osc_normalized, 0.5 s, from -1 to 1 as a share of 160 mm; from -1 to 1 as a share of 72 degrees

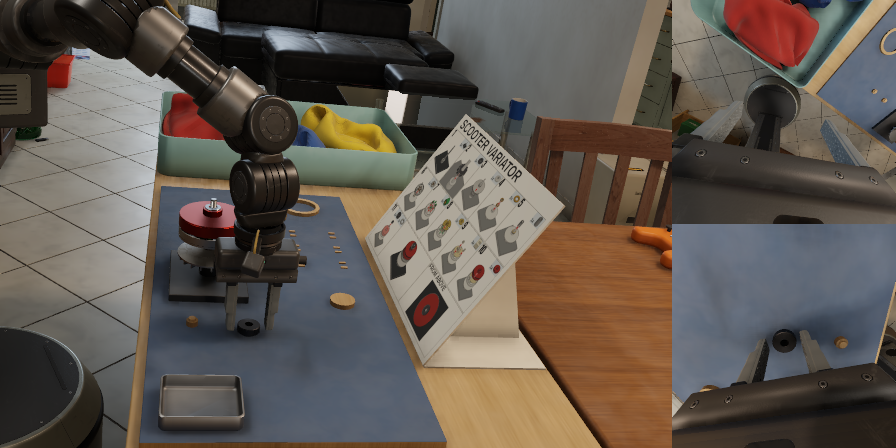R 280 -727 35, 0 1 -100, -95 31 0, 44. L 386 -28 325, 0 0 -100, 0 -100 0, 110. Base. Camera -190 -1580 623, 52 75 -40, 85 -52 13

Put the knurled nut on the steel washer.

[-0.003, 0.005, -0.037, 0.000, 0.000, 0.007, 0.27, 0.000, 0.000, 0.000, 0.000, 0.000, 0.000, -1.00, 0.000, 0.000, 0.000]
